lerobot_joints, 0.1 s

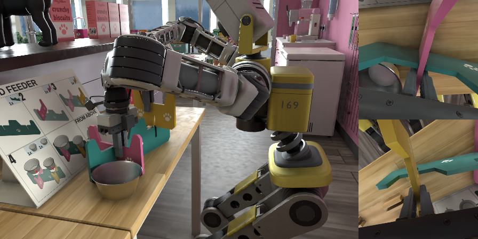R joints 119 10 -101 96 -62 82 -82, 369 28 141, -1 0 -100, 28 96 0, 9. L joints 124 52 -125 118 -74 75 41, 381 223 65, -1 1 -100, -28 -96 0, 9. Torso joints 230. Base. Camera 17 911 408, 26 -92 -31, -96 -26 -2
{"right_j1.pos": 118.6, "right_j2.pos": 9.8, "right_j3.pos": -101.2, "right_j4.pos": 96.4, "right_j5.pos": -61.8, "right_j6.pos": 81.6, "right_j7.pos": -82.2, "right_grip.pos": 8, "left_j1.pos": 124.5, "left_j2.pos": 52.0, "left_j3.pos": -125.4, "left_j4.pos": 118.2, "left_j5.pos": -74.4, "left_j6.pos": 75.4, "left_j7.pos": 41.4, "left_grip.pos": 8, "t1.pos": 229.5, "forward.pos": 0.0, "left.pos": 0.0, "turn_left.pos": 0.0}

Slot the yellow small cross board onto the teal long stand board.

{"right_j1.pos": 117.9, "right_j2.pos": 9.8, "right_j3.pos": -101.8, "right_j4.pos": 97.0, "right_j5.pos": -62.6, "right_j6.pos": 80.8, "right_j7.pos": -81.9, "right_grip.pos": 0, "left_j1.pos": 124.5, "left_j2.pos": 52.0, "left_j3.pos": -125.4, "left_j4.pos": 118.2, "left_j5.pos": -74.4, "left_j6.pos": 75.4, "left_j7.pos": 41.4, "left_grip.pos": 0, "t1.pos": 229.6, "forward.pos": 0.0, "left.pos": 0.0, "turn_left.pos": 0.0}
